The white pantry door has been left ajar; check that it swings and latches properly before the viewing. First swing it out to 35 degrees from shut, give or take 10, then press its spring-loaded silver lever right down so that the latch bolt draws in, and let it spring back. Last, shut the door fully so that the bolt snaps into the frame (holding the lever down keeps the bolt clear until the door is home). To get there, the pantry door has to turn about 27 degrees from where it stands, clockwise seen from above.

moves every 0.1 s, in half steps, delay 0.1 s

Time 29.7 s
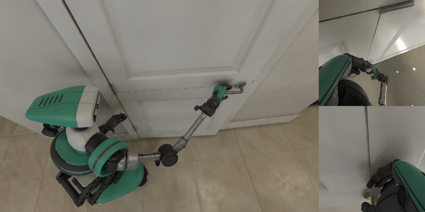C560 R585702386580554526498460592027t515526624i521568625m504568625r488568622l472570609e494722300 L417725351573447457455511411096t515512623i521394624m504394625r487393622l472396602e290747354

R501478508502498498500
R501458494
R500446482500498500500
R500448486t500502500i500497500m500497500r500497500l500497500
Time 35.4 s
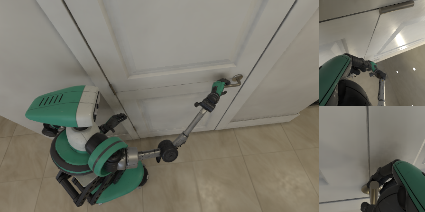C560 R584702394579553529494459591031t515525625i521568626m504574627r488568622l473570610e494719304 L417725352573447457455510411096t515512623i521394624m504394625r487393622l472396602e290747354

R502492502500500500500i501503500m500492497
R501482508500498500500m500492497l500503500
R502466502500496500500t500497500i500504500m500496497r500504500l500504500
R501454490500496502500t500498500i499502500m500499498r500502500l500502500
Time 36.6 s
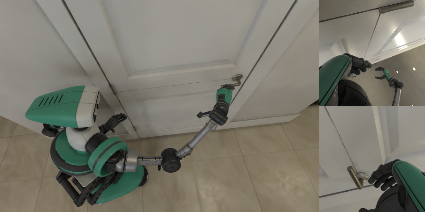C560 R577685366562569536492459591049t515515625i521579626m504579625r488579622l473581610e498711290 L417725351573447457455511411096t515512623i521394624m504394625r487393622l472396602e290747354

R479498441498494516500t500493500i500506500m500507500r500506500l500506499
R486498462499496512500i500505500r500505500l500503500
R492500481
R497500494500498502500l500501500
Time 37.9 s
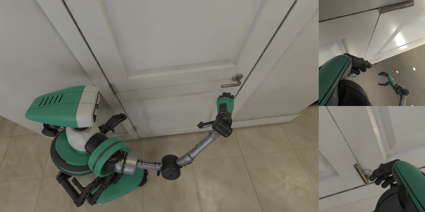C560 R573685354553576538492460591064t515507625i521586626m504586625r488586622l473589609e498711282 L417725351573447457455511411096t515512623i521394624m504394625r487393622l472396602e290747354

done
